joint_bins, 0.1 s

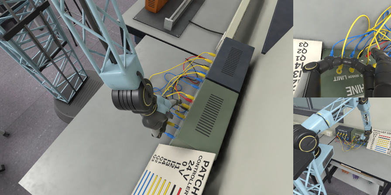R joints 26 68 1 85 -122 -23 11, 820 -246 119, 36 21 -91, -4 98 21, 0, tips 0 -11 159, 30 94 176, 0 8 161, -30 95 177. Torso joints 852. Camera 811 -469 712, -15 44 -89, 93 37 3

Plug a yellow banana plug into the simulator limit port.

127 128 127 127 128 127 129 0 128 128 128 128 128 128 128 128 128 128 128 128 128
